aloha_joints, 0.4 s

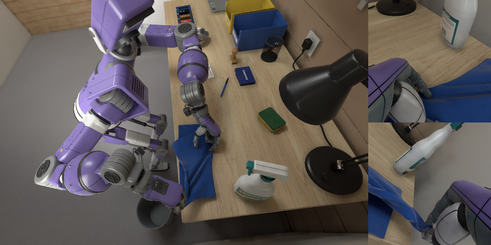R joints -38 41 97 134 -112 68 -173, 259 -555 83, 10 -36 -93, 94 -28 21, 0, tips 15 41 123, 17 55 125, 7 45 63, -10 43 56. L joints 128 -19 -93 80 73 -58 99, 371 -352 23, -38 -41 -83, -91 34 24, 27, tips 15 -17 124, 15 -75 126, 7 -43 75, -10 -40 66. Torso joints 330. Camera 329 -630 672, -3 53 -85, 99 -10 -10
[2.231, -0.330, -1.615, 1.395, 1.274, -1.008, 1.723, 0.28, 0.015, -0.017, 0.124, 0.015, -0.075, 0.126, 0.007, -0.043, 0.075, -0.010, -0.040, 0.066, -0.670, 0.717, 1.694, 2.346, -1.962, 1.187, -3.011, 0.00, 0.015, 0.041, 0.123, 0.017, 0.055, 0.125, 0.007, 0.045, 0.063, -0.010, 0.043, 0.056, 0.330]

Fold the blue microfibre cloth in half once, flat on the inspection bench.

[2.221, -0.333, -1.626, 1.384, 1.280, -1.015, 1.719, 0.33, 0.015, -0.017, 0.124, 0.010, -0.085, 0.125, 0.007, -0.043, 0.075, -0.010, -0.041, 0.066, -0.728, 0.704, 1.717, 2.328, -1.942, 1.141, -3.018, 0.00, 0.019, 0.069, 0.109, 0.022, 0.026, 0.108, 0.007, 0.045, 0.063, -0.010, 0.042, 0.056, 0.330]
